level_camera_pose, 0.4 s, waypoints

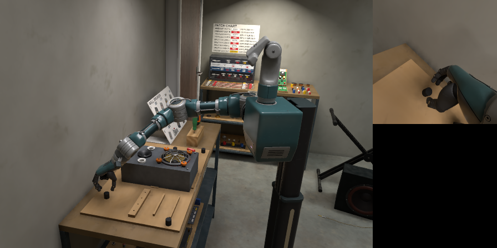R -337 773 1140, 0 100 0, -100 0 6, 40, tips 15 19 124, 24 74 125, 6 75 125, -10 40 66, -22 39 59. Base. Camera 836, 1 37 93, 100 -2 0
R416693535500600500400500506040t500500500i500500500m500500500r500500500l500500500 B500500500

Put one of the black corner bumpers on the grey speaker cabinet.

R416700535500600500400500506040r500499499
